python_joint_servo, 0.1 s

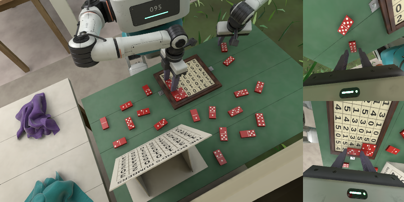R joints 107 11 -98 105 -76 89 -9, 364 -19 822, 2 -14 -99, 98 17 0, 54. L joints 97 72 -91 135 -69 107 -133, 230 303 816, -34 11 -93, -31 -95 0, 41. Torso joints 205. Base. Camera 834 -146 1574, -48 3 -88, 27 96 -12
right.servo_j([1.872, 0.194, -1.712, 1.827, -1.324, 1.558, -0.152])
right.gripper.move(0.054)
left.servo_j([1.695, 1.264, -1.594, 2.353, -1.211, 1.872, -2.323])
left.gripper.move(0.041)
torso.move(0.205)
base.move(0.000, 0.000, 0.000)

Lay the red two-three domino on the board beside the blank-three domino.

right.servo_j([1.865, 0.198, -1.719, 1.828, -1.333, 1.551, -0.155])
right.gripper.move(0.044)
left.servo_j([1.671, 1.268, -1.605, 2.357, -1.243, 1.852, -2.329])
